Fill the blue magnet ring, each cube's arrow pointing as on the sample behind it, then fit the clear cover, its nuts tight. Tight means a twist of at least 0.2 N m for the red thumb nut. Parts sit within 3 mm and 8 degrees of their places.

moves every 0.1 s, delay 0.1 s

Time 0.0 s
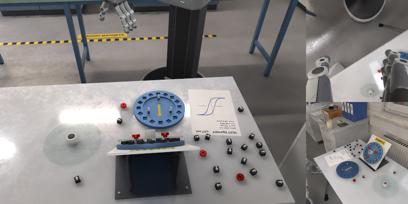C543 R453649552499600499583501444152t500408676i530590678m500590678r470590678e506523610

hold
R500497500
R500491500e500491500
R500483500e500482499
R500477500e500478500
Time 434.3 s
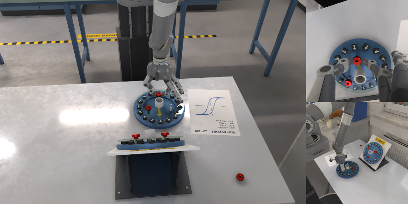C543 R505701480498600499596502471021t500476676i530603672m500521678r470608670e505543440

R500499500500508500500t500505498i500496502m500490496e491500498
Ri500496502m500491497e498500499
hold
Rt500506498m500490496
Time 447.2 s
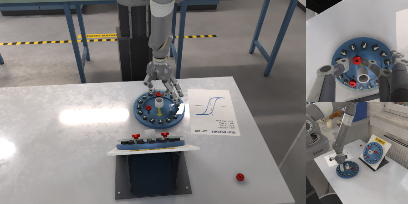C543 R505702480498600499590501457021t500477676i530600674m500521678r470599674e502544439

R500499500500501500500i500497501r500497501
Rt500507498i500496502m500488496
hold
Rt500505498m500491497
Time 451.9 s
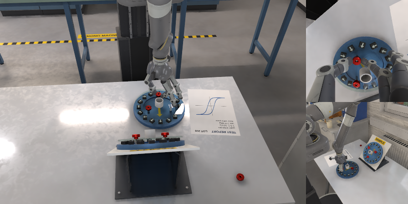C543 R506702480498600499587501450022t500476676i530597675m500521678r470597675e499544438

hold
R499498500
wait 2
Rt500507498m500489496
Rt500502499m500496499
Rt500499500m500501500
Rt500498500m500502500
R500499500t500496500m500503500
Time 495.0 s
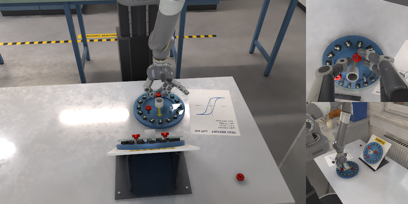C543 R506702477499600498598501522031t500471675i530512676m500526676r470624657e516542443

Rt500505501i500506502m500496502
Rt500507501i500500501
Ri500495499m500497501
hold
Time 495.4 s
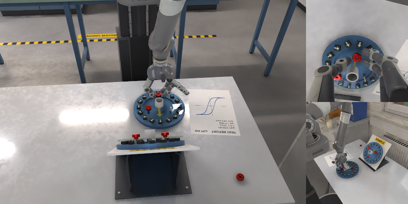C543 R506702477499600498598501521029t500472676i530522679m500525677r470624657e516542443

Ri500497499
Ri500499500
hold
Ri500501500
R500500499
R500500497
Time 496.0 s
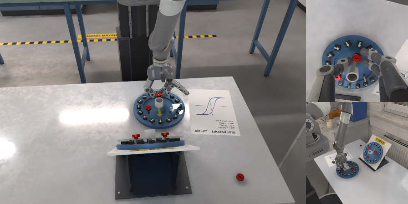C543 R506702477499600498598501521025t500475676i530518678m500523678r470624657e516542443

R500500497
R500500498
hold
hold
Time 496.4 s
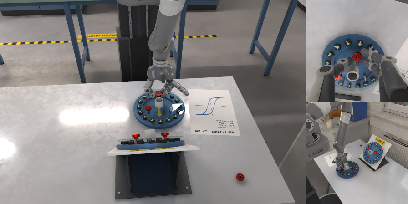C543 R506702476499600498598501521025t500475676i530519678m500523678r470624657e516542443

hold
Rt500519496i500487496m500487497
hold
Rt500518496i500487496m500487497
Rt500520494i500486495m500487496
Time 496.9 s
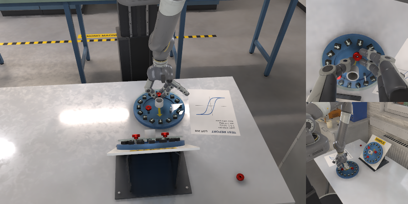C543 R506702476499600498598501521012t500482676i530515677m500517677r470624657e516541443

Rt500522492i500485494m500486495
Rt500521492
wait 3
R501501501500504500500
R500501501500508500500e489501496
R500501500500509499500e486501496
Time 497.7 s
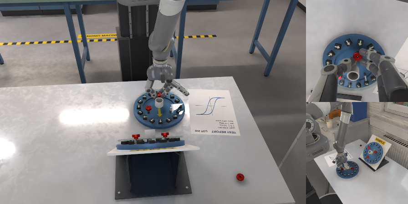C543 R505702476499600498598502519010t500483676i530514677m500517677r470624657e516541443

R500501500500509499500e490501497
Re495501498
R501501500500502500500
hold
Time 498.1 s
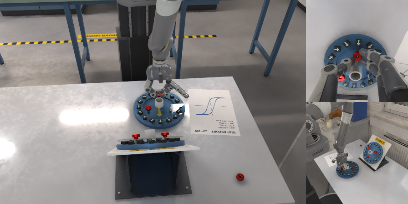C543 R505702476499600498600501508009t500484676i530514677m500516677r470624657e512541442

hold
R500500500500505500500
R500500500500509500500m500488495
R499500501500510500500
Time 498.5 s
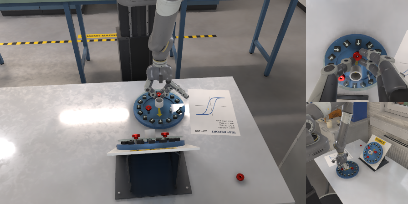C543 R505702476499600498600501505008t500484676i530515677m500516677r470624657e511541442

R499500501500510500500
hold
hold
Rt500498499i500505500m500509500
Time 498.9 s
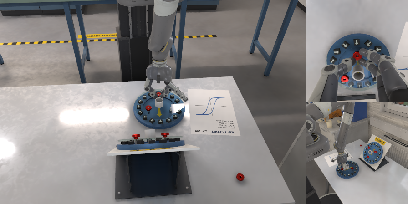C543 R505702476498600498600501492006t500485676i530515678m500514676r470624657e509542441

R500500502500501500500t500488498i500509500m500507498
Rt500491496i500508499m500507498
Rt500491496i500507499m500509500
Rt500490500i500499500m500505502
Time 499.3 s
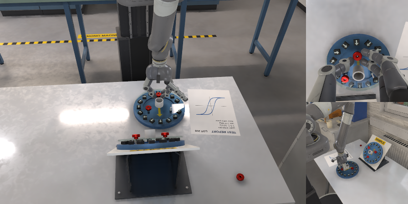C543 R505702476498600498600501492019t500478675i530522677m500520675r470624657e508542441

Rt500495502i500496501m500503503
Rt500498503m500500502
Rt500502502
Rm500499501
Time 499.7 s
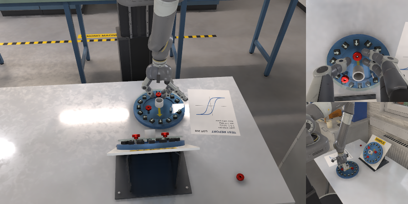C543 R505702476498600498600501492031t500471675i530520678m500526677r470624657e508542441

Ri500499500
hold
hold
R500498500
R500496499
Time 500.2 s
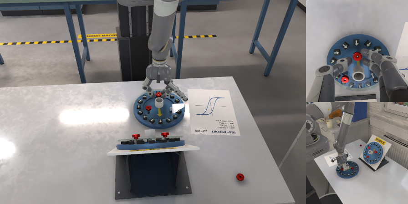C543 R505702476498600498600501492028t500473676i530519678m500525678r470624657e508542441

R500494500
R500493501
hold
R500498500
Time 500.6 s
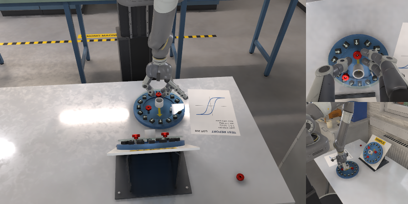C543 R505699476498600498600501492028t500473676i530519678m500525678r470624657e508539442

hold
hold
R501500501500494500500t500497500i500543506m500503500
R502501502500488500500i500603482
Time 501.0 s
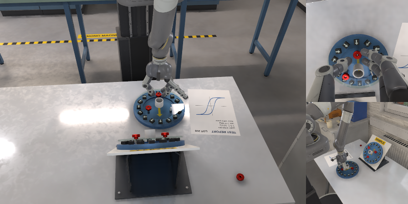C543 R505699476499600498600501493028t500473676i530520678m500525678r470624657e508539442

R502501502500486500500m500502500
R501500501500486500500
R501499502500486500500i500520485
R501499503500486500500i500507494e508500502
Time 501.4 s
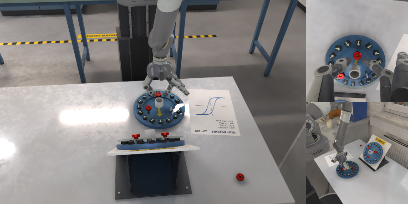C543 R505699477499600498599501514033t500471676i530619662m500527678r470624657e513539443

R501500502500486500500i500505496
R500500502500487500500
R500500503500487500500
R500500503500486500500
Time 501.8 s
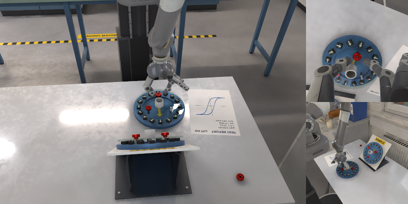C543 R506699478500600498594501535033t500471676i530624658m500527678r470624657e517539444

R499500502500486500500i500502498
R499499502500486500500
R499500502500487500500
R499500502500488501500
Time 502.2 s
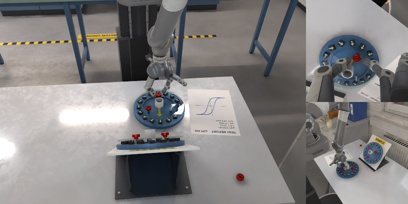C543 R505699479501600498584501554033t500471676i530623659m500527678r470624657e522539446

R499500501500492501500
R500500500500497500500
hold
hold
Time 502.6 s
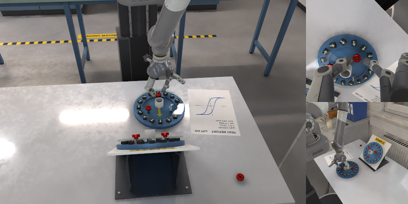C543 R505699479500600498578501562033t500471676i530623659m500527678r470624657e525540447

R500503501
R499506501
R500506501
R500505501
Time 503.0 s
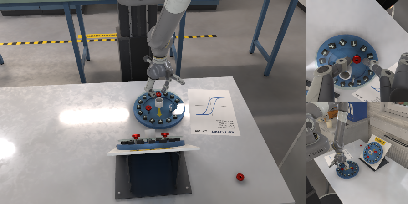C543 R505701479500600498579501562033t500471676i530623659m500527678r470624657e525541447

hold
R500501500
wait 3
Rt500505500i500502498m500495500
hold
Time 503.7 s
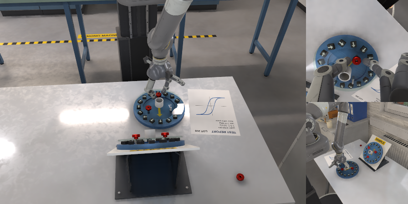C543 R505702480500600498579501562033t500471676i530623659m500527678r470624657e526543447

Rm500495500
Rt500505500m500495500
Rt500499500m500495500
Rt500501500m500499500
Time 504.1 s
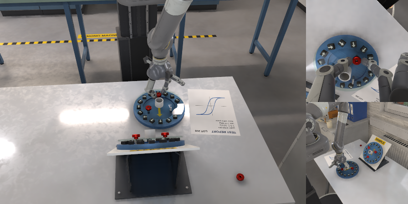C543 R505702480500600498579501562023t500475676i530622659m500521678r470624657e526543447

Rt500510496i500501499m500485494r500497502
Rt500522492i500497502m500470486r500493506
Rt500529487i500493505m500460478r500493506
Ri500492506r500492506
Ri500495504m500460478r500492506
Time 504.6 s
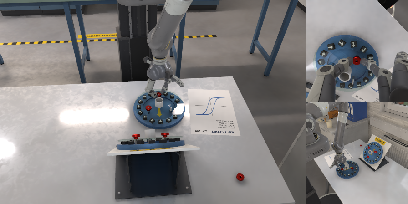C543 R505702480500600498579501562019t500477675i530614666m500519677r470618663e526543447

Ri500498501r500492506
Rr500492505
Ri500499500r500492505
Ri500495503r500492505
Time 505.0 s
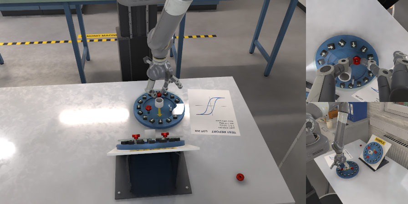C543 R505702479500600498579501562019t500477675i530609669m500519677r470608670e526543446

R501500500500503500500i500493504r500492505
R501500500500507500500
R501501501500510500500i500495503r500497502
R500501501500512500500i500496502r500499500
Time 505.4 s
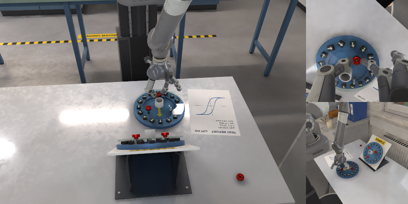C543 R505702480500600498583501556019t500477675i530602673m500519677r470600675e525543446

R500501501500510500500
hold
Ri500498501r500498501
hold
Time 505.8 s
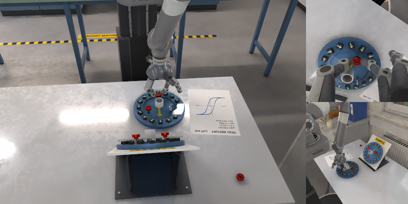C543 R505702480500600498588501548019t500477675i530599675m500519677r470598675e522543445

hold
R501501500500506500500
R501501499500511500500e489501496
R501501499500512500500e488501495
R501501498499511500500e491501497
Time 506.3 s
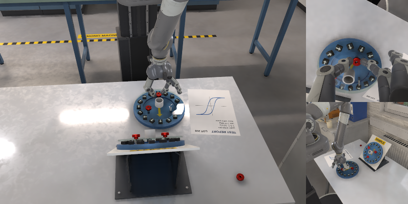C543 R505702480500600499592501539019t500477675i530598675m500519677r470597676e520543444

R501501497499507500500
hold
hold
Rt500521492i500499500m500470486r500499500
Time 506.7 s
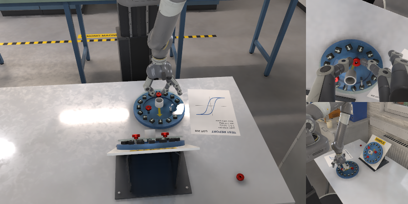C543 R505702481500600498595501532018t500477675i530598675m500519677r470597676e517544443

Rt500507498m500489497r500499500
Rt500499500i500501500m500501500r500501500
Rt500498500i500501500m500502500r500501500
Rt500497500m500503500
Rt500497500m500503500
Rt500497500
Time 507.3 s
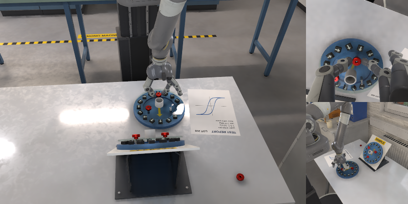C543 R505702480500600498595501531025t500474675i530598675m500523678r470597676e517543443

Rt500497500
Rt500497500
hold
R500500500500499500500m500500499
R500499500500493499500
R500497500501487499500
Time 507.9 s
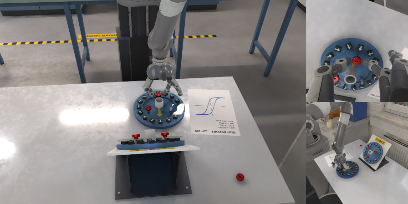C543 R505702480499600498595501532030t500471675i530598676m500524677r470597676e518543443

R500496500501484499500t500501500i500510494m500502501r500510494
R500496500501483499500i500515491m500503501r500518489
R500496501501483499500t500500501i500516490r500520487
R500496500501485499500i500515489r500515489
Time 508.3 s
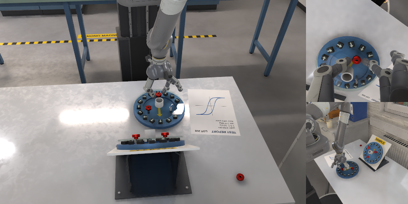C543 R505701480502600499585499553031t500471675i530605671m500525677r470605671e520542445

R499497500500491499500i500513490r500511491
Ri500510492r500507494
Rr500505496
hold
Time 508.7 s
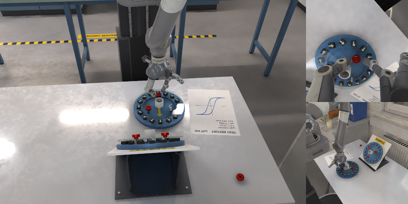C543 R505700480503600500576498565033t500470676i530623659m500526678r470622659e521540446

Rt500505500i500501499m500497501
R500501499t500506500m500496501
Rt500506499m500496500
R500500499t500505500m500494500
Rt500507498i500499500m500490497r500498501
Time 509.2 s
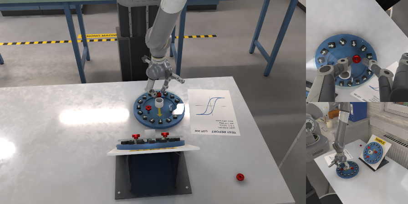C543 R505700479503600500577498564025t500475676i530624658m500523678r470624657e521540445

R500501500t500503500i500501499m500497500r500500499
R500503500t500504499i500500499m500494498r500498501
R500504499i500499500r500496503
R500505499t500505498i500498502m500494498r500497503
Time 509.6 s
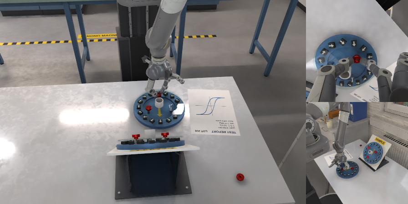C543 R505700479503600500577498564017t500478676i530621661m500519678r470623658e521541445

R500505499i500499501r500496503
R500506499i500500499r500496504
Rt500504499r500495504
Rr500496504
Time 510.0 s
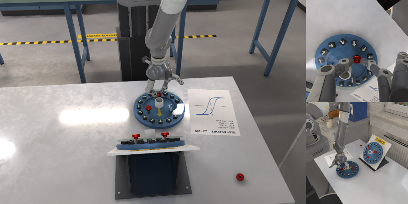C543 R505700479503600500577498564017t500479675i530617664m500519677r470619662e521541445

Ri500497502r500495504
Ri500497502r500497502
Ri500498502r500499500
R500505500500505500500
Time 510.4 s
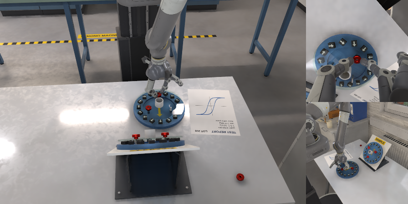C543 R505700479503600500577498564017t500479675i530614665m500519677r470613666e521541445

R500506500500509500500i500501500
R500506500500511500500
R500506500500511500500
R500506500500507500500
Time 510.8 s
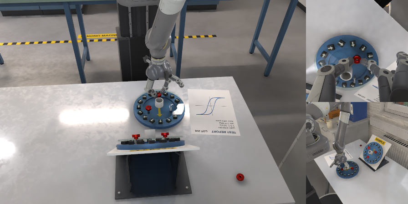C543 R505701479503600500583498556018t500479675i530615665m500520677r470614665e519541444

R500506500i500500499r500501500
Ri500501499
Ri500501499
hold
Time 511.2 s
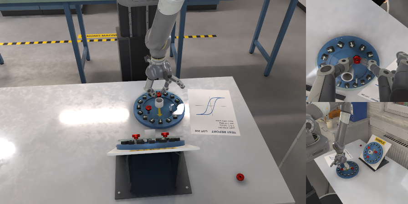C543 R505701479503600499586498551019t500478675i530615665m500520677r470615665e518542444

R500506500r500501499
R500507500i500501499
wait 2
Rt500506498m500490498
Rt500507498i500499501m500489497r500499500
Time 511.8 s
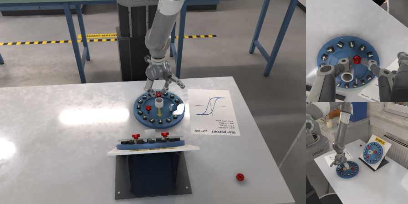C543 R505701479503600499586498551020t500477675i530616664m500521677r470616664e518542444

R501506500500502500500t500508498m500487497r500499501
R501506500500506500500t500509498i500498502m500486496r500498501
R500505501501509500500t500510497i500498502m500485495r500498502
R500504501501511500500t500511497i500497502m500484495r500497502e487505494
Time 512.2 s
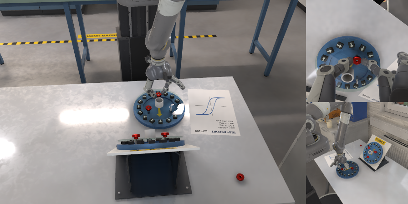C543 R505702479503600499588498547021t500477676i530615664m500521678r470615664e517543443

R500505500500511500500t500512496m500482494
R500505500500507500500
Rt500512496i500498501m500479493r500498501
hold
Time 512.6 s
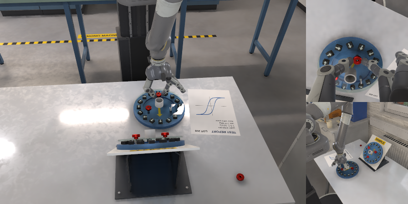C543 R505702479502600499594498535021t500478675i530612667m500522678r470612666e514543442

Rt500513496i500498502m500477491r500498502
Rt500510497i500499501m500482494r500499501
R500502502t500503499i500499500m500494498r500499500
R500500502t500499500i500501499m500501500r500501499
R500500502500494499500t500498500m500502500
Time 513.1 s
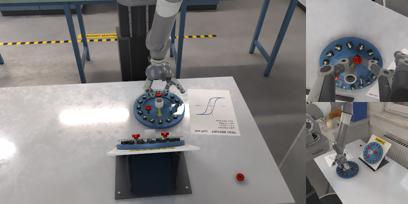C543 R505702479502600499594498535022t500477675i530609668m500522678r470609668e514543442

R500500501500488499500t500497500m500503500
R501500501501485500500t500497500m500503500
R501501501500485500500t500497500m500503500
R500501500500485500500
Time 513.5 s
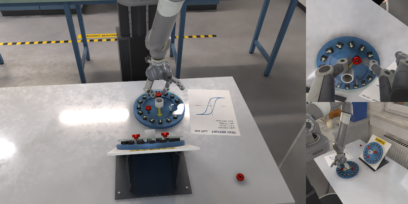C543 R505702479503600500586497551028t500474675i530612667m500525678r470612667e517543443

R500501500500486500500t500498500
R500501499500492500500
R500501500
Rt500498500
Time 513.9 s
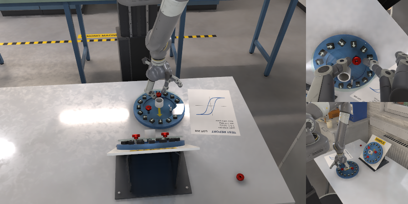C543 R505702479503600500577497564031t500473675i530612667m500527678r470612667e521543445

R500501500500500500500
Rt500501501i500513490m500495500r500513490
Rt500502501
Rm500495500
Rt500503501m500495500
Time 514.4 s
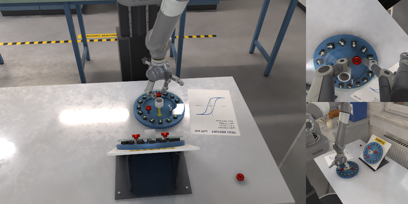C543 R505702479503600500577498564026t500473675i530623659m500523678r470623659e522543445

Rt500504501m500499500
Rt500504500
Rt500505500
Rt500502499m500497499
Rt500511496i500498502m500481493r500497503
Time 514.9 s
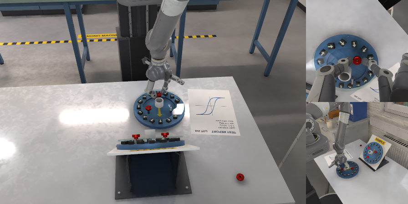C543 R505702479502600500577498564024t500476676i530624657m500523679r470624657e522543445

Rt500521491i500494505m500466484r500493506
Rt500528487i500493506m500457477
Ri500492506r500492506
Ri500492506m500459478r500492506
